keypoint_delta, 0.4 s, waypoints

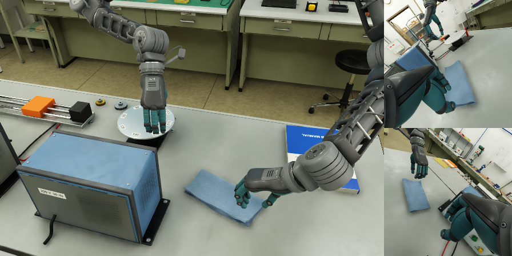R -96 523 680, 0 100 0, 4 0 -100, 29, tips 15 25 124, 21 69 125, 4 69 125, -12 69 121. L 147 616 489, -7 100 6, 91 9 -40, 30, tips 15 -24 124, 21 -69 125, 4 -69 125, -13 -70 122. Base. Camera 680, -1 62 78, 100 2 0

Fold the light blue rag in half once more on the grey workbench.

R469490516499500504505500496t500500500i500500500m500500500r500500500 L511503500481500498499496510t500500500i500500500m500499500r500500500 B500500500
